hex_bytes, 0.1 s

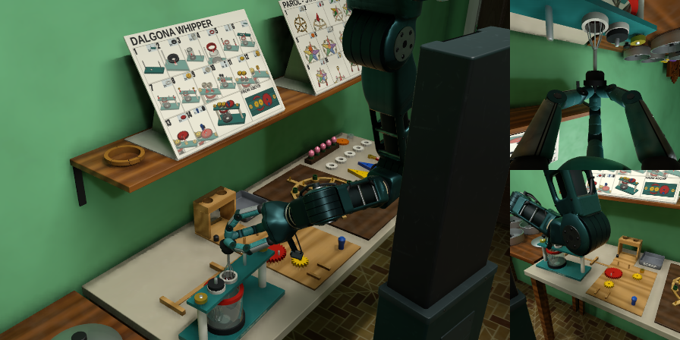R -53 661 978, -90 42 13, -34 -47 -82, 0, tips 0 -11 152, 9 5 152, -3 2 148. Base. Camera 1698, 0 45 89, 100 0 0

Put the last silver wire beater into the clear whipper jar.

81F7EF814800800800FFF80080C80480080080D800800800800800800
